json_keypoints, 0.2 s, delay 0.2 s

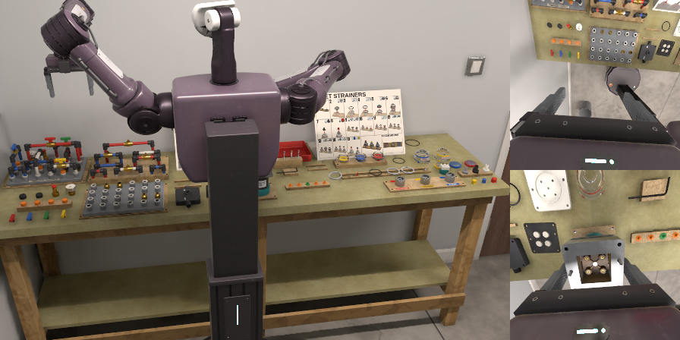R 409 -162 138, 0 0 -100, 0 -100 0, 95. L 313 466 497, 0 0 -100, 0 -100 0, 110. Base. Camera -1292 133 1064, 86 -14 -49, -16 -99 0
{"right": {"points": [409.1, -162.5, 257.7, 408.6, -104.6, 137.8, 408.4, -220.1, 137.7]}, "left": {"points": [313.6, 466.6, 616.7, 313.4, 401.4, 496.8, 313.4, 531.4, 496.5]}, "base": [0.0, 0.0, 0.000]}

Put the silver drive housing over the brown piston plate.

{"right": {"points": [411.1, -162.2, 249.3, 411.2, -109.0, 129.5, 411.0, -214.6, 129.1]}, "left": {"points": [314.2, 466.4, 616.6, 313.9, 401.2, 496.7, 313.9, 531.2, 496.5]}, "base": [-0.1, 0.0, 0.000]}
